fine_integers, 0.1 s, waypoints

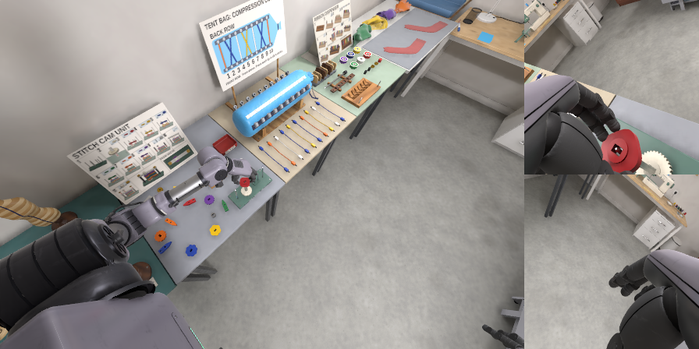R 455 -425 311, 0 0 -100, 100 0 0, 96, tips 15 -12 123, 26 105 124, 5 106 125, -16 106 122, -40 102 103. L 419 368 124, 0 0 -100, -86 51 0, 43, tips 16 -17 124, 23 -76 125, 5 -74 125, -12 -43 56, -28 -40 51. Base. Head 45 62. Camera 205 45 899, 33 33 -88, 71 -71 0
45493,-42520,31141,22214,22215,-8,9600,1502,-1198,12309,2592,10543,12444,500,10623,12531,-1610,10618,12174,-3972,10202,10319,41869,36829,12393,-15583,27261,-54,4261,1574,-1718,12409,2307,-7559,12527,500,-7398,12516,-1179,-4315,5609,-2773,-4010,5113,0,0,0,7862,10832

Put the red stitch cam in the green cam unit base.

45472,-42520,31128,22214,22216,-2,9600,1500,-1193,12310,2591,10539,12445,500,10620,12532,-1610,10615,12175,-3972,10200,10320,41867,36826,10691,-15759,27269,47,2767,1691,-2908,12214,2213,-6916,12507,500,-6883,12397,-1158,-4227,5604,-2731,-3929,5108,-8,-4,6,7882,10804
